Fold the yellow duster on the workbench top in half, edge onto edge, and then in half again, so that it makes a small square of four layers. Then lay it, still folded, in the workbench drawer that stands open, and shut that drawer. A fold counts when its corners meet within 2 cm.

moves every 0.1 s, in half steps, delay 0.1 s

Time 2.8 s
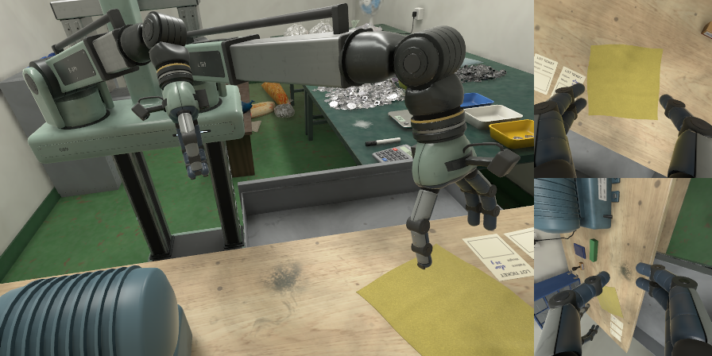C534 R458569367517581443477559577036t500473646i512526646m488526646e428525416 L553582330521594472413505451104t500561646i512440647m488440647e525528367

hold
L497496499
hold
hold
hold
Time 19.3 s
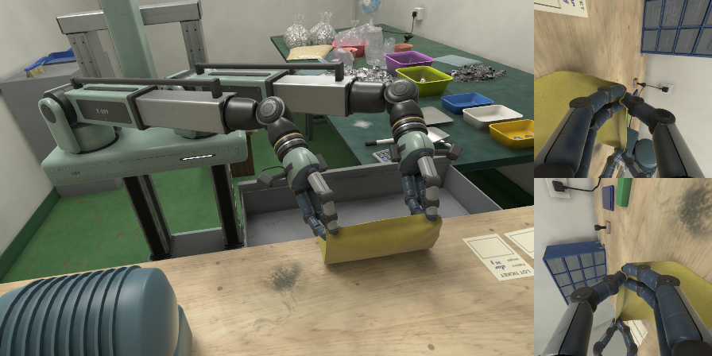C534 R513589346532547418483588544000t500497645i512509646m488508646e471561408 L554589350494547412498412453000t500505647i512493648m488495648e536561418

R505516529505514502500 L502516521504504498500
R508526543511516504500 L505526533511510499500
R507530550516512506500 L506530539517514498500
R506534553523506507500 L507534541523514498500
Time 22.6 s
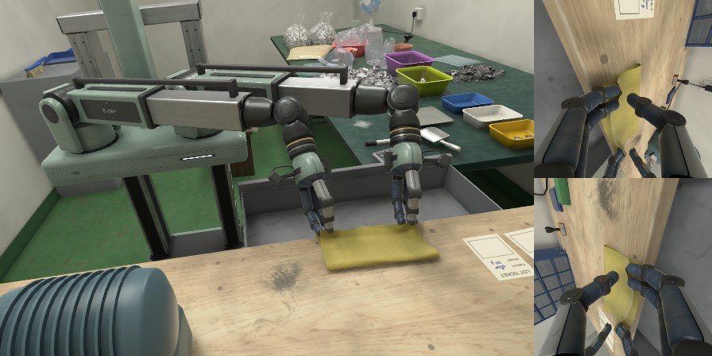C534 R515607367521568430480573565014t500484646i512515647m488515647e479565419 L555607368489568428490427433014t500516645i512485646m488485647e540565425

R494498516 L499496516
R493498526 L497498526
R491498536 L498498537
R488494539t500494500i500506500m500506500 L499494538500502500500
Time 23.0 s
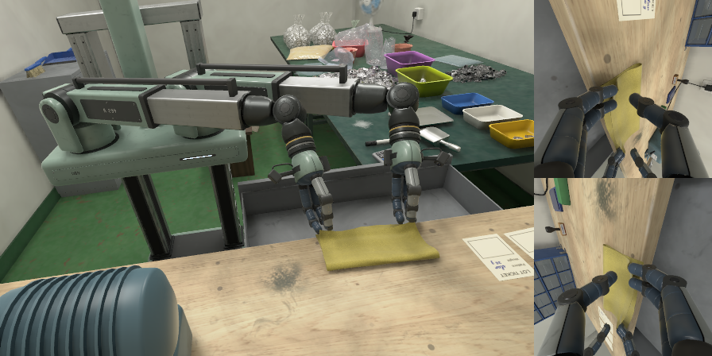C534 R514607370521568430480573565015t500483646i512515647m488515647e478565422 L555606371489568428490427433016t500517645i512484646m488484647e540565428

R478476533t500483500i500518500m500518500 L498474528505510496500
R467456523i500517500m500517500 L494452512510520488500t500506500i500494500m500494500
R442442513503496501500 L481446494517534481500t500518500i500482500m500482500
R419438506504492500500 L464454480522546476500t500528500i500471500m500475500
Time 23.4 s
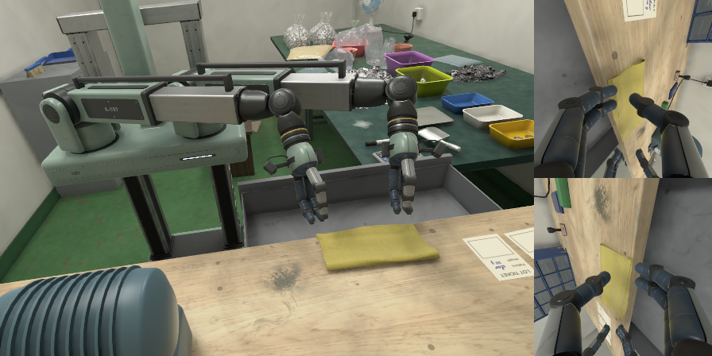C534 R510603375521568430480573565044t500469646i512530647m488530647e473561426 L555602375487571430483429431021t500520646i512482646m488482647e541559428

R394444498505488502500 L441470466526558472500t500536500i500464500m500465500
R378452492505484502500t500499500 L428484457531564467500t500529500i500469500m500469500
R370460488506484504500 L425494452532568465500t500519499m500478499
R367462487506482504500 L430498452532568465500t500509499i500491499
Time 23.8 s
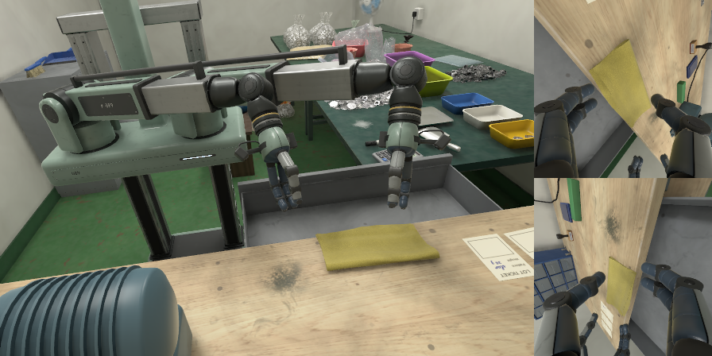C534 R494594375525570434475571566050t500466646i512533647m488533647e453553425 L546598371480583447451445433094t500557646i512445647m488446648e536550414

R372464489508482503500 L444498454532568465500
R381466489508484503500 L457498457532570465500
R402472490505486502500 L471498459534570464500
R425480492504490503500 L481500460534568464500
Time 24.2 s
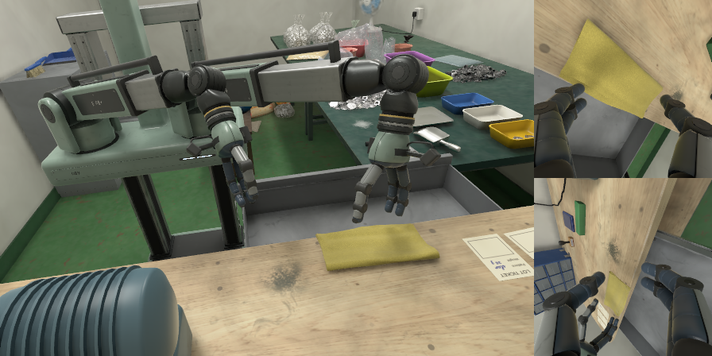C534 R474589373530574439467568566050t500466646i512533647m488533647e432548422 L537599364482594471418469451105t500562645i512439646m488440647e529545396

R454486496 L488500461533566466500
L491500467530560470500
L493500472524550475500t500499500
L494500478517538481500
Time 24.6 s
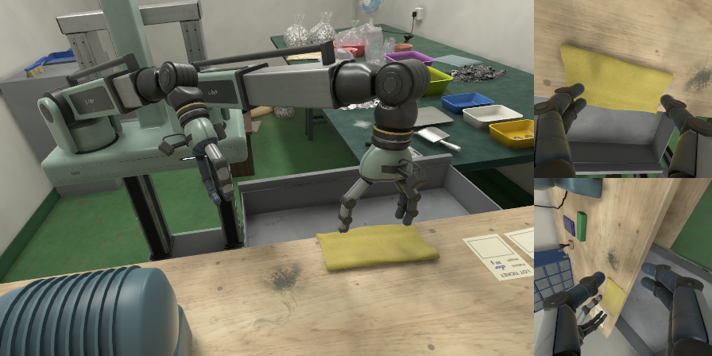C534 R466587373532574441464567565050t500466646i512533647m488533647e426547422 L536599358494600493402493481106t500562645i512439646m488440646e522543380

R497498499 L496500487512524488500
hold
hold
hold
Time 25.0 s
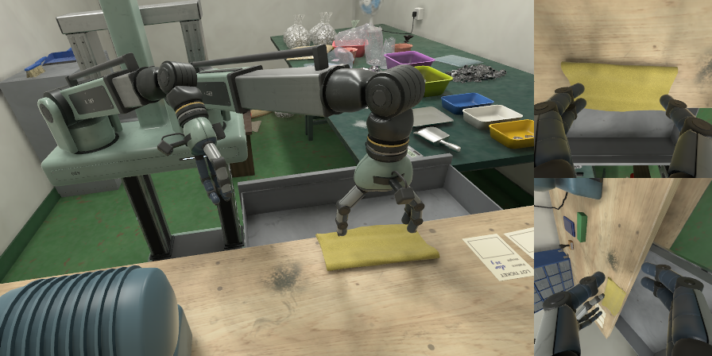C534 R466587373531574441464567565050t500466646i512533647m488533647e426547422 L535599356500600500400500494105t500561645i512439646m488440646e520543376

hold
L498516496
L499536494
L500552491
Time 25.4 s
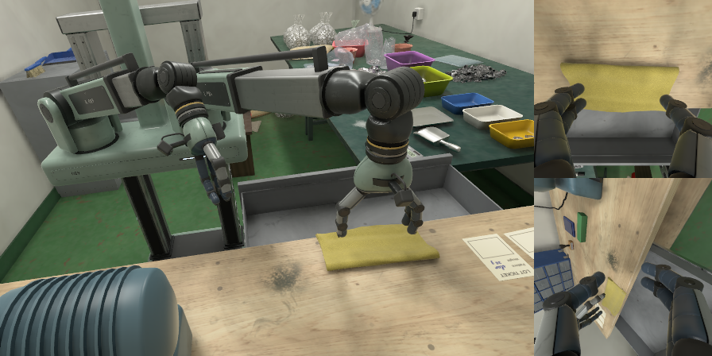C534 R466587373531574441464567565050t500466646i512533647m488533647e426547422 L535602356500600500400500495105t500561645i512439646m488440646e520545375

L500554491
L499546494
L498536496
L501522502
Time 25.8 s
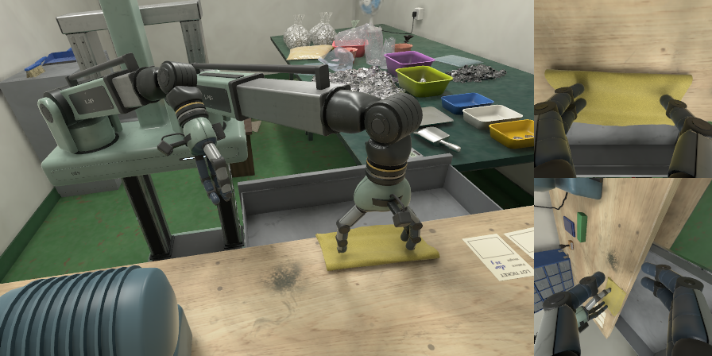C534 R466587373531574441464567565050t500466646i512533647m488533647e426547422 L536610355500600500400500495105t500561645i512439646m488440646e520552374

L504514505
L508506507
L511504508
L521504516500496500500
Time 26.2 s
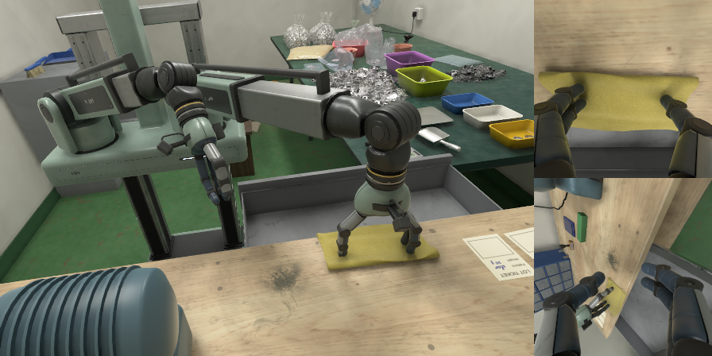C534 R466586373531574441464567565050t500466646i512533647m488533647e426547422 L536612356501600500400501495105t500562645i512440646m488440646e521553375

L534502524500494500500
L541502529500492500500
L543502530500492500500
L538502528i500500501
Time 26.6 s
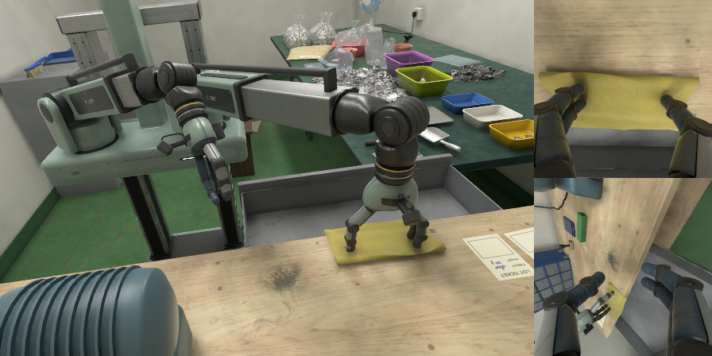C534 R466587373531574441464567565050t500466646i512533647m488533647e426547422 L542612360501600500400501491105t500562645i512440646m488440646e525553378

L531504523500494500500
Lt500499501
hold
hold
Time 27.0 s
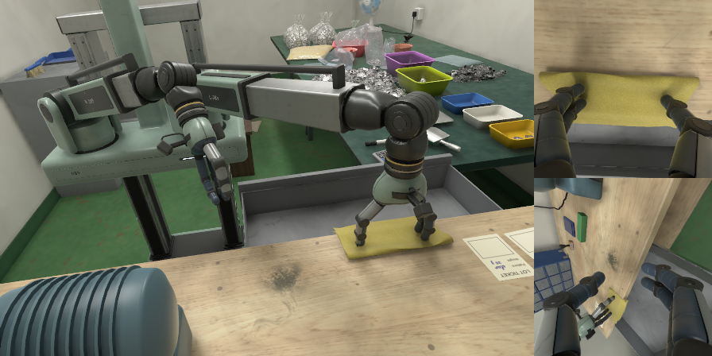C534 R466586373531574441464567565050t500466646i512533647m488533647e426547422 L546611362501600499401501489105t500562645i512440647m488440646e529553381

Lm500499501
L501504502i500499500
hold
L502504499
L503504496t500498500i500499499
L502504495
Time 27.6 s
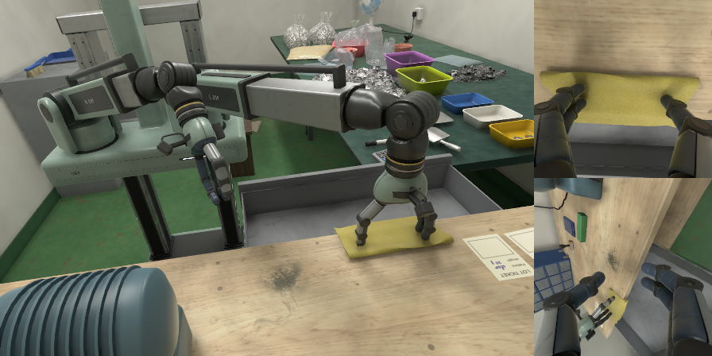C534 R466586373531574441464567565050t500466646i512533647m488533647e426547422 L546611362501600500401501488105t500562646i512440647m488439647e529553381

Lm500500499
L500494496
L501478497
L504466505492492506500t500488500i500513500m500510500
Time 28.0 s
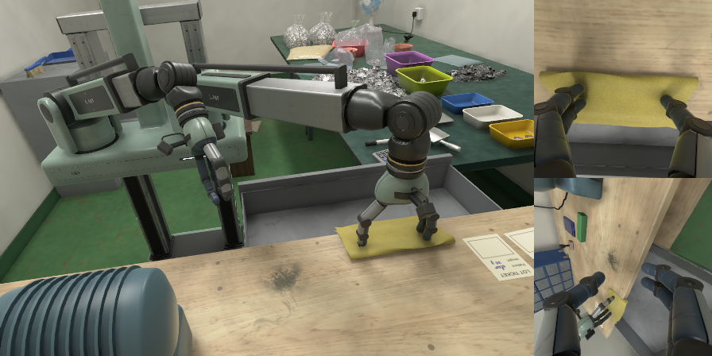C534 R466587373531574441464567565050t500466646i512533647m488533647e426547422 L547611362501600500401501488105t500561646i512439646m488439646e529552380

L511460517479480517500m500512500
L518468532463464529500t500490500i500513500m500513500
L525478541450450540500t500495500i500513500m500512500
L528486549440442547500t500497500i500513500m500512500
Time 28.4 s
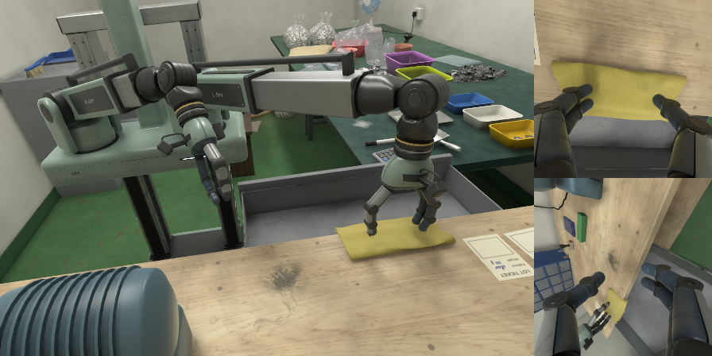C534 R466586373531574441464567565050t500466646i512533647m488533647e426547422 L549606365489598482405484473079t500550646i512454646m488453646e537549392

L531490554438438550500t500496500i500512500m500512500
L531492554436436551500t500493500i500512500m500512500
L531494554434436552500t500491500i500512500m500512500
L530496552433436550500t500491500i500505500m500511500
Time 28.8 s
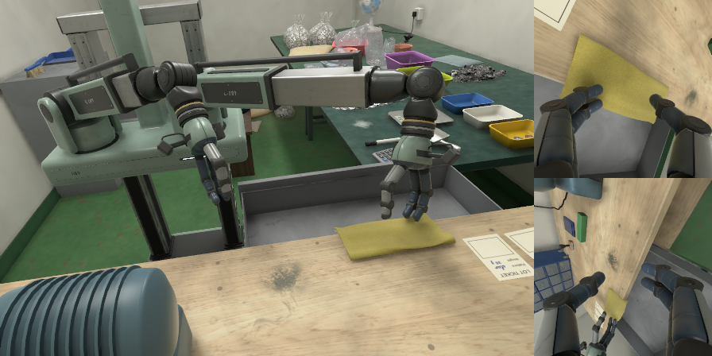C534 R466586373531574441464567565050t500466646i512533647m488533647e426547422 L554605373476579444428447455059t500543646i512468646m488467647e546558419

L527498551433436550500t500489500i500505500m500505500
L525506548436436551500t500488500i500503500m500504500
L524516546438438550500t500499500i500501500m500501500
L525532543437438548500t500497499i500505499m500505499
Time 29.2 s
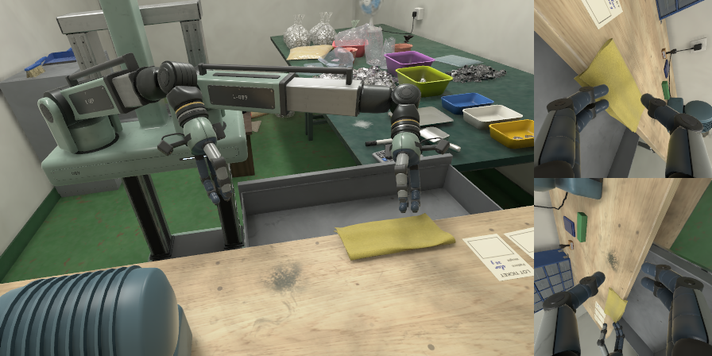C534 R466586373531574441464567565050t500466646i512533647m488533647e426547422 L558605380484546413464415461042t500532646i512473646m488473647e544575441

L526550541437438548500t500498500i500501500m500501500
L523558533445444542500t500493499i500503500m500502500
L518558523458458533500t500496500i500499500m500499500
L510548515475474521500i500501500m500501500
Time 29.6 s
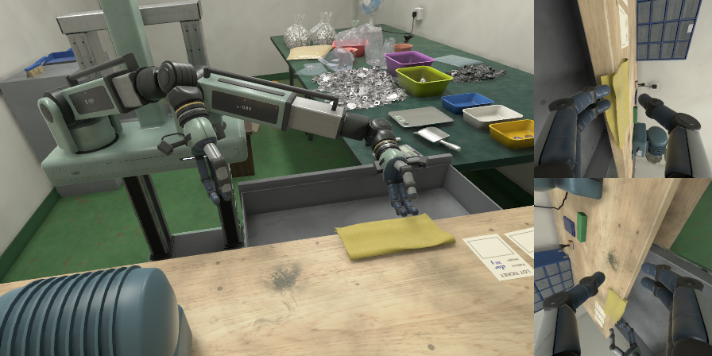C534 R466586373531574441464567565050t500466646i512533647m488533647e426547422 L563613385506515401496401485036t500528645i512475646m488475646e536597452

L503536507t500499500i500499500m500499500
L501524502
hold
hold
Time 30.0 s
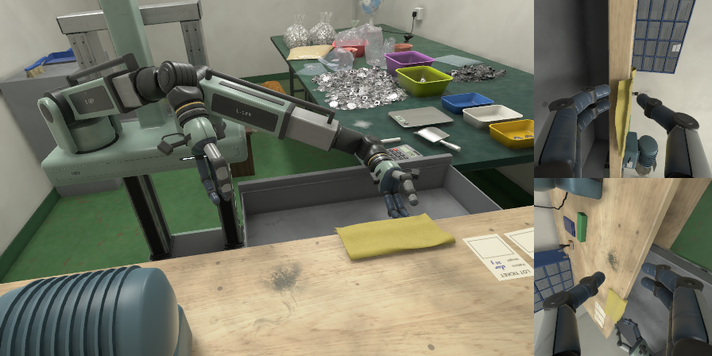C534 R466586373531574441464567565050t500466646i512533647m488533647e426547422 L564618386511510401502401490036t500528645i512474646m488474646e534603453

hold
hold
L499498489
L501496479
L503496470
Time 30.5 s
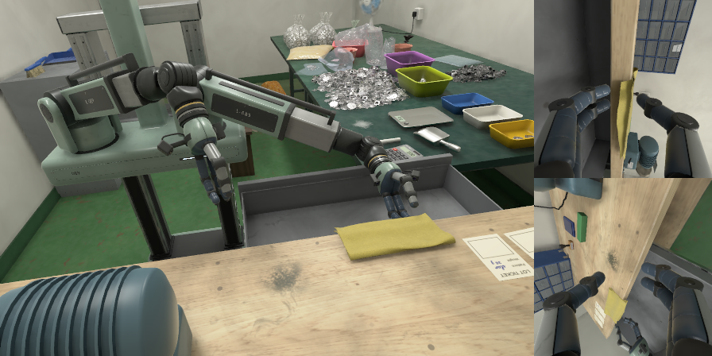C534 R466586373531574441464567565050t500466646i512533647m488533647e426547422 L564618385511510401502401490036t500528645i512474646m488474646e535603452

L504498467
L501498470
L501498475t500496500i500504500m500504500
hold
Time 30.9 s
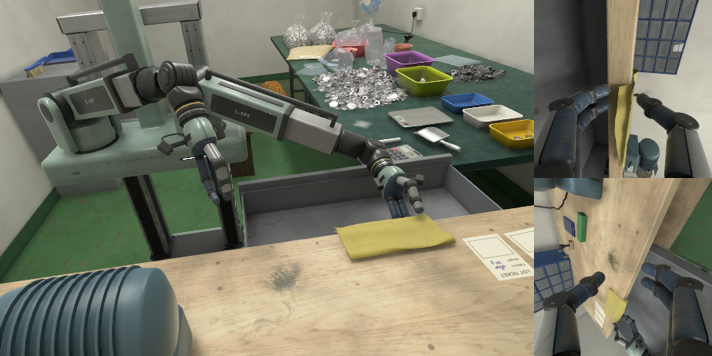C534 R466586373531574441464567565050t500466646i512533647m488533647e426547422 L565618380511510401502401490035t500527645i512475646m488475646e536603448

Lt500496500m500504500
Lt500496500i500504500m500504500
Lt500496500i500504500m500504500
Lt500496500m500504500
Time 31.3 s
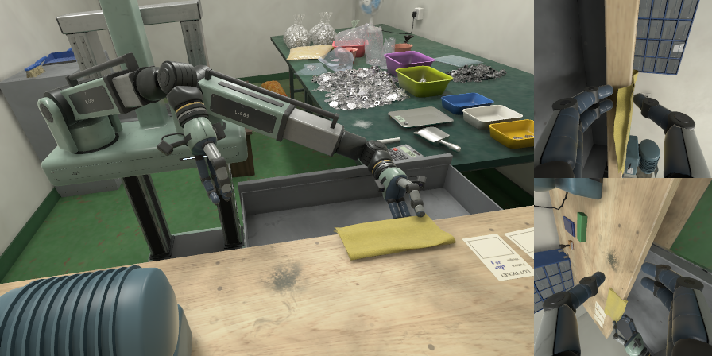C534 R466586373531574441464567565050t500466646i512533647m488533647e426547422 L565618379511510401502401490025t500522645i512480646m488480646e536603447

Lt500496500i500504500m500504500
Lt500496500i500504500m500504500
Lt500496500m500504500
Lt500496500i500504500m500504500
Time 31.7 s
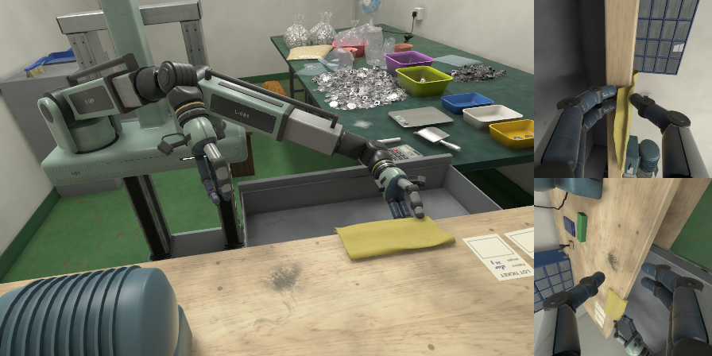C534 R466586373531574441464567565050t500466646i512533647m488533647e426547422 L565618379511510401502401490016t500517645i512484646m488484646e536603447

Lt500496500i500504500m500504500
Lt500496500m500504500
Lt500496500i500504500m500504500
Lt500496500i500504500m500504500
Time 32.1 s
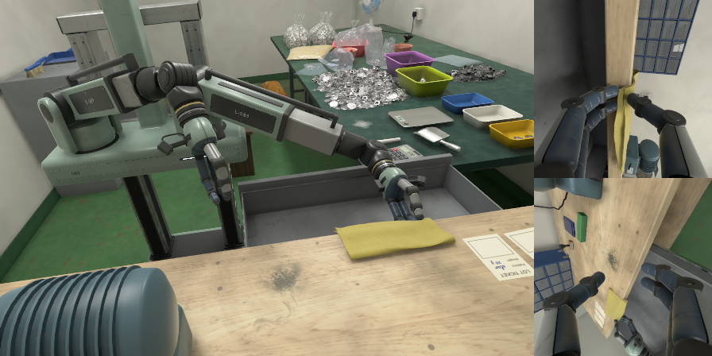C534 R466586373531574441464567565050t500466646i512533647m488533647e426547422 L565618379511510401502401490007t500512645i512488646m488488646e536603447

Lt500496500i500504500m500504500
Lt500496500i500504500m500499500
Lt500496500i500504500
Lt500496500i500504500
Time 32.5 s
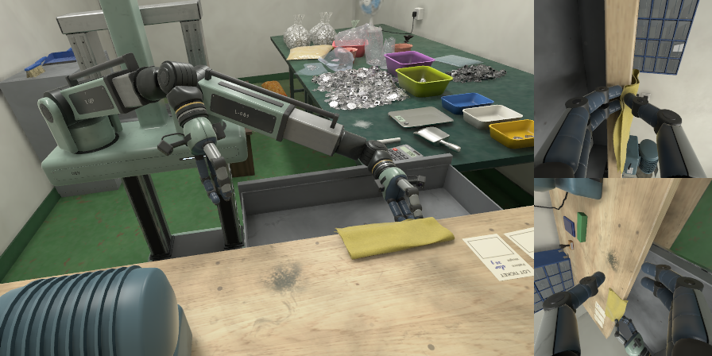C534 R466586373531574441464567565050t500466646i512533647m488533647e426547422 L565618379511510401502401490000t500508645i512492646m488490646e536603447

Lt500496500i500504500
Lt500495500i500505500
Lt500495500i500506500
Li500507499
Lt500496498i500505498m500503500
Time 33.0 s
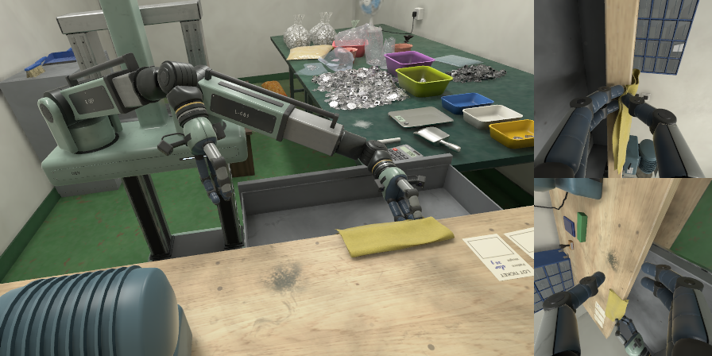C534 R466586373531574441464567565050t500466646i512533647m488533647e426547422 L565618379511510401502401490000t500506647i512493649m488489646e536603447

Lt500492496i500508496m500506498
L498496496t500491495i500509495m500507498
L494482496503500496500t500491496i500509496
L487464495505502493500
L477446493504504485500
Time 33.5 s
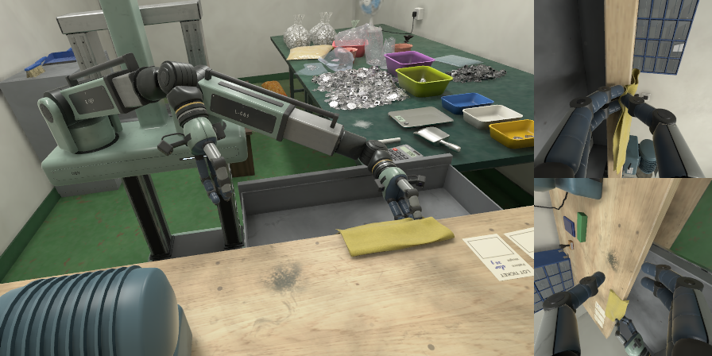C534 R466587373531574441464567565050t500466646i512533647m488533647e426547422 L565617379511511401501401489000t500505646i512493648m488491646e535601447

L469434491502508477500
L456430488497512466500
L446430484492514451500
L435440480491518431500
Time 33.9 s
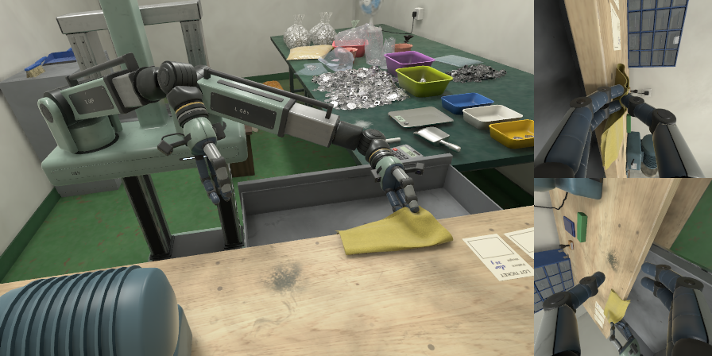C534 R466586373531574441464567565050t500466646i512533647m488533647e426547422 L559607378508510401486402489000t500505646i512493648m488491646e531593446

L428450479491520413500
L430466483494520401500
L436482487496518400500
L446494490497514412500
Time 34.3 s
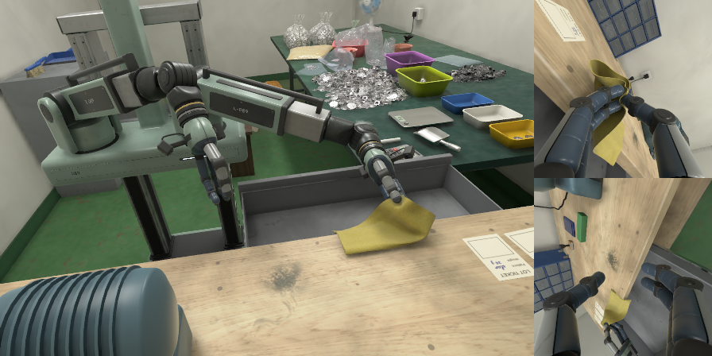C534 R466586373531574441464567565050t500466646i512533647m488533647e426547422 L548599375500504400441419497000t500505646i512493648m488491646e525591445

L459500493498510432500
L474500497498506459500
L488500497498504479500
L495498498
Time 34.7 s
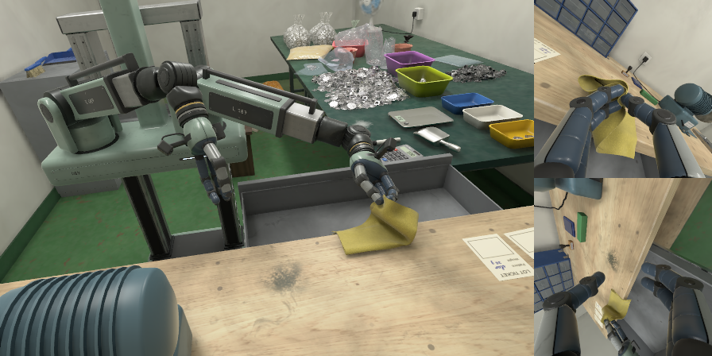C534 R466586373531574441464567565050t500466646i512533647m488533647e426547422 L542599374496503400417445502000t500505646i512493648m488492646e522591445

hold
hold
hold
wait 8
L486504503501502470500
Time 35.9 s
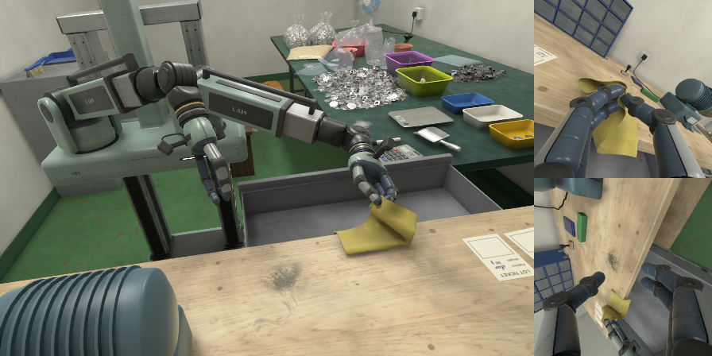C534 R466586373531574441464567565050t500466646i512533647m488533647e426547422 L542599374495503400415447502000t500505646i512493648m488492646e522591444

L473510504501506442500
L461516506499510411500
L454520507500514395500
L456520506500516385500
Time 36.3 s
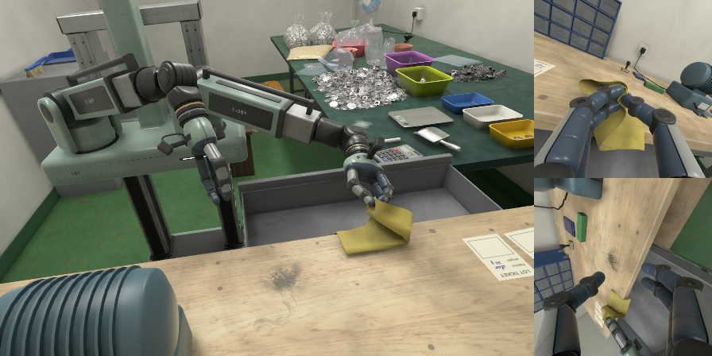C534 R466586373531574441464567565050t500466646i512533647m488533647e426547422 L537601375493505400403477506000t500505646i512493648m488492646e519592445

L460520504498516381500
L464520504496518377500
L468520502496518377500
L470520503494518378500
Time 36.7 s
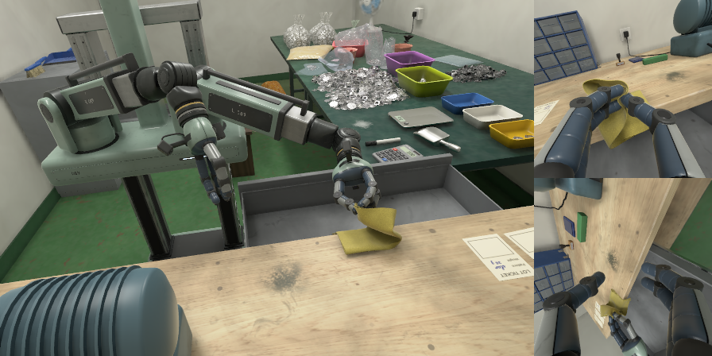C534 R466586373531574441464567565050t500466646i512533647m488533647e426547422 L531605376489509401411542514000t500505646i512493648m488492646e515592446

L474520501494520378500
L477518502494520383500
L479518502493520390500
L483514502493516408500
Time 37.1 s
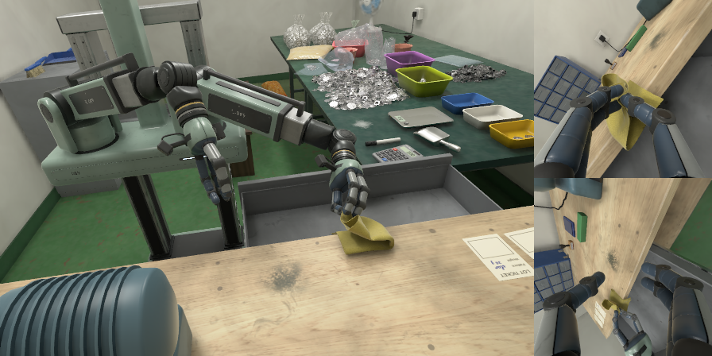C534 R466586373531574441464567565050t500466646i512533647m488533647e426547422 L527608376486514402459589519000t500505646i512493648m488492646e513593446

L487510500496512428500
L491506500498508454500
hold
hold
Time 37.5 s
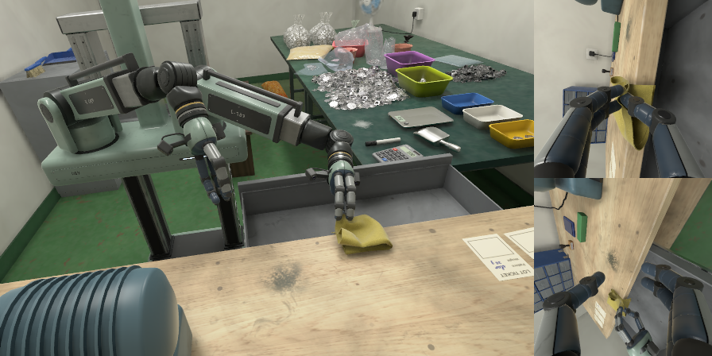C534 R466586373531574441464567565050t500466646i512533647m488533647e426547422 L525610376485517403497598518000t500505646i512493648m488492646e512593446

hold
hold
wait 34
L499494498t500493497i500508497m500503499
L499492498t500500498i500502497m500499499
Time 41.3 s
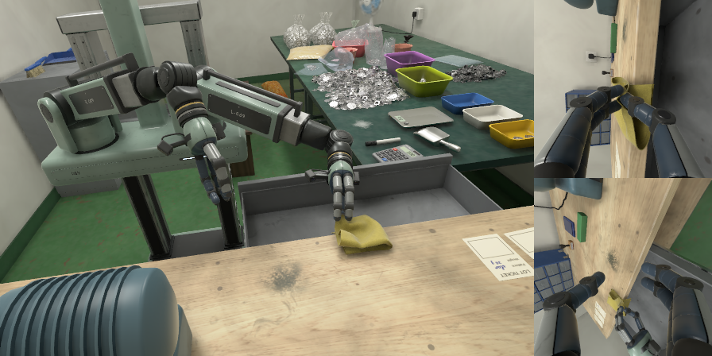C534 R466586373531574441464567565050t500466646i512533647m488533647e426547422 L525610376485517403498598518000t500505646i512493648m488492646e512593446

L499490498t500509499i500495498m500494500
L498488501t500512500i500492499m500493501
L498490501t500512500i500491500m500493501
L498490501t500507500
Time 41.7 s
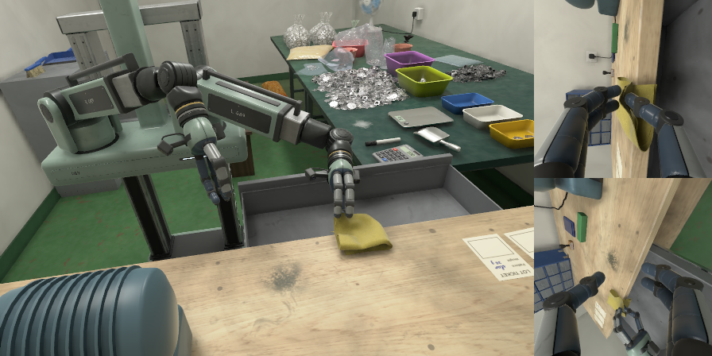C534 R466586373531574441464567565050t500466646i512533647m488533647e426547422 L525609376485517403498598518012t500515646i512487647m488486646e512591446

L499494503t500502500i500497500m500498500
L499496507
L500498518
L499498530t500506500i500494500m500494500
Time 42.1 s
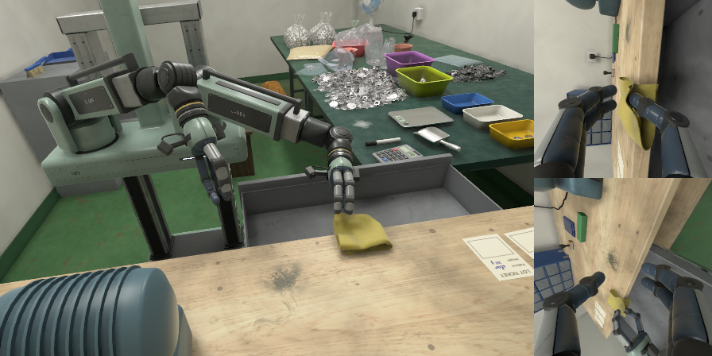C534 R466586373531574441464567565050t500466646i512533647m488533647e426547422 L525608377485517403499598518017t500517645i512484647m488484646e512591447

L500498540t500510500i500490500m500490500
L499500543t500505500i500495500m500495500
L498512532499500498500t500512500i500487500m500487500
L496526515498500496500i500490500
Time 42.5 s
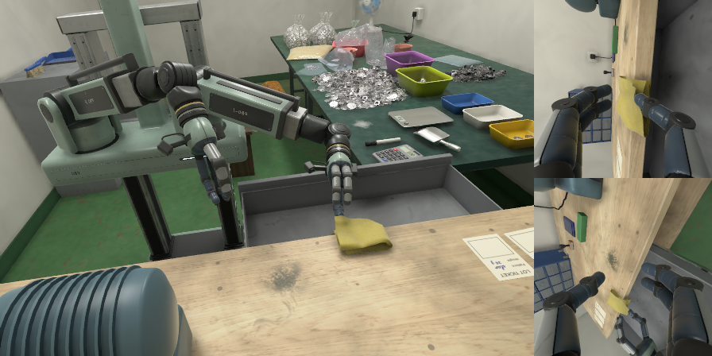C534 R466586373531574441464567565050t500466646i512533647m488533647e426547422 L525609384485517403499598517033t500526646i512476647m488476647e511591452

L496538502500500496500
L496544497500500496500
L496540497500502496500
L496532497
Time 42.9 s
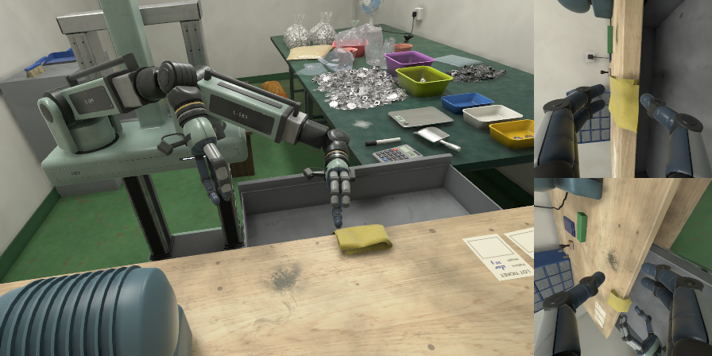C534 R466586373531574441464567565050t500466646i512533647m488533647e426547422 L525616384486517402501599517050t500534646i512467647m488467647e511597452

hold
hold
L497502499
hold
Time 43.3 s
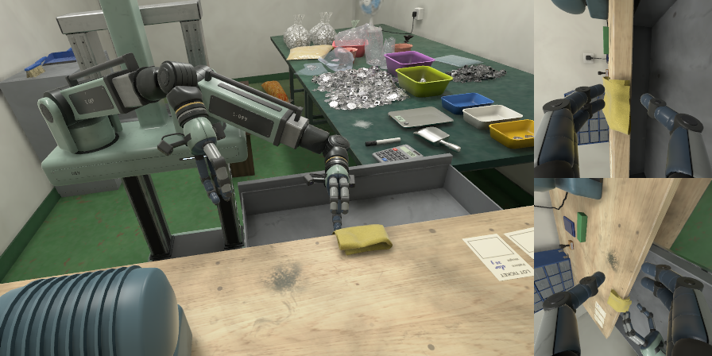C534 R466586373531574441464567565050t500466646i512533647m488533647e426547422 L524618384485517403502599517050t500534646i512467647m488467647e512599452

hold
L499498498
hold
hold
L499498498
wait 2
L511500486t500507500i500493500m500493500
L521500474
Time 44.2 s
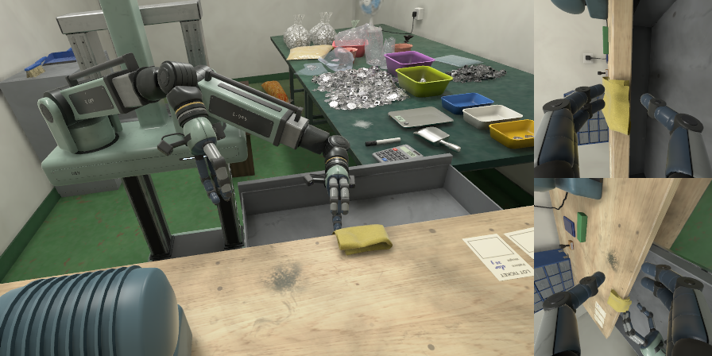C534 R466586373531574441464567565050t500466646i512533647m488533647e426547422 L525618384485517403502599517052t500535646i512466647m488466647e512599452

L530500461
L532502456t500503500
L528502453
L523502456
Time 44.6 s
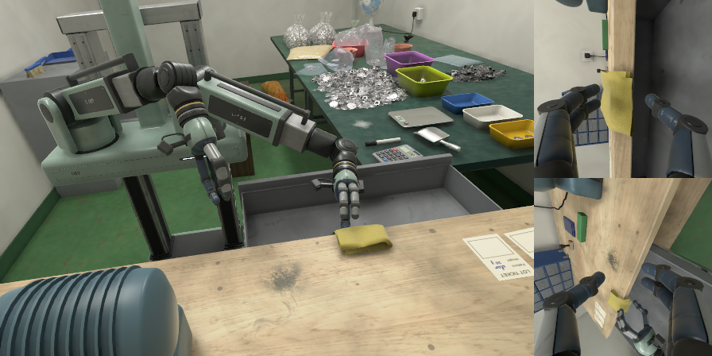C534 R466586373531574441464567565050t500466646i512533647m488533647e426547422 L530619377485517403502599517063t500541646i512460647m488460647e517600446

L517506461
L511510468
L506516479
L501520488
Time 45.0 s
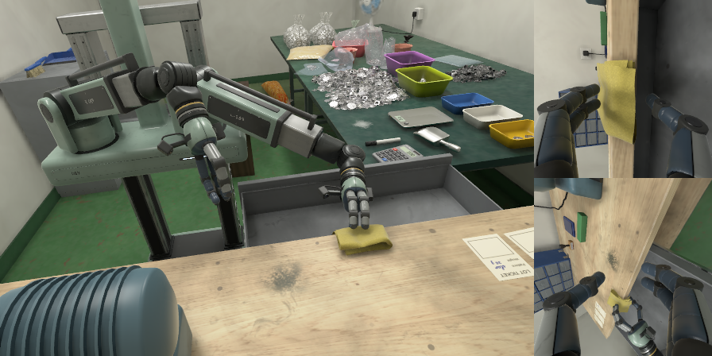C534 R466586373531574441464567565050t500466646i512533647m488533647e426547422 L532621371485517403502599517064t500541646i512460647m488460647e520601441

L500516496
L500512496
L500504491
L500502487
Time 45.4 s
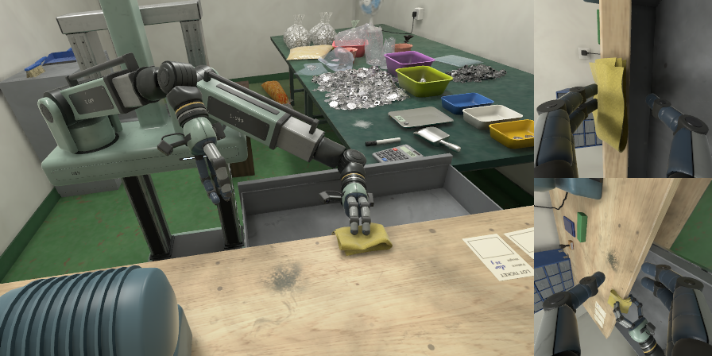C534 R466586373531574441464567565050t500466646i512533647m488533647e426547422 L532623370485517403502599517065t500541646i512459647m488459647e520604440

L501500484
L501500484m500502500
L500498487i500502500
hold
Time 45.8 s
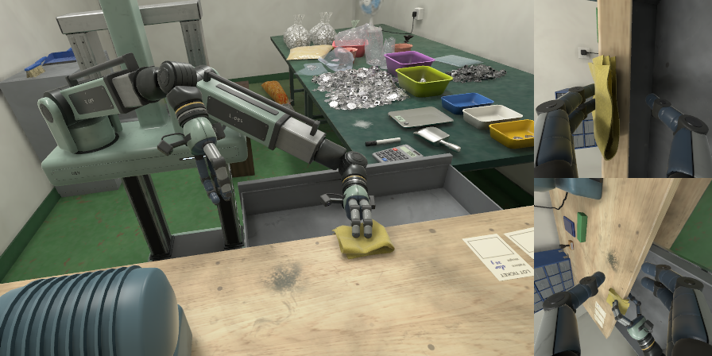C534 R466586373531574441464567565050t500466646i512533647m488533647e426547422 L533623368485517403502599517065t500541646i512459647m488458647e521604438

Lm500503500
L498500496i500503500
Lm500503500
Lm500503500
Li500503499
Lm500504500
L497494499
L497486499i500503500
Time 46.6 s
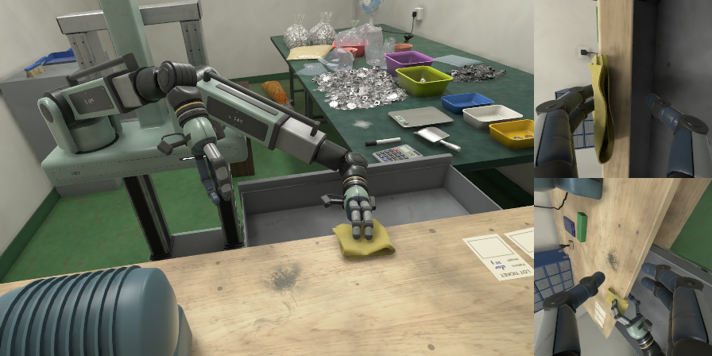C534 R466586373531574441464567565050t500466646i512533647m488533647e426547422 L533623368485517403502599517065t500541646i512459646m488459647e521604438

L496478502i500503500m500504500
L494474505
L486476511t500497500i500502500m500502500
L473484522t500498500i500500501m500499500
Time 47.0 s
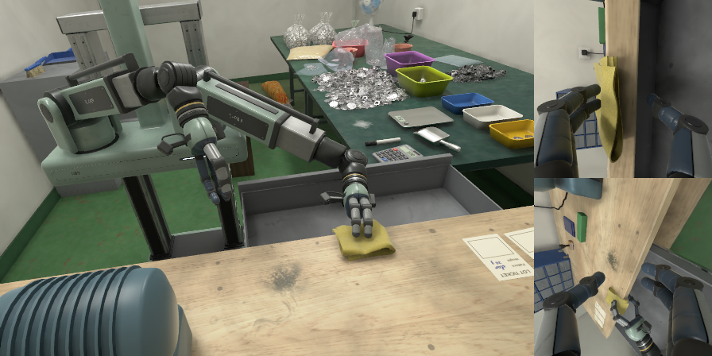C534 R466587373531574441464567565050t500466646i512533647m488533647e426547422 L532620368485517403502599517061t500541646i512462646m488463647e520601439

L463490529t500495500i500505500m500504500
L457494530t500495500
L462494523t500488500i500512500m500512500
L474490515t500488500i500512500m500512500
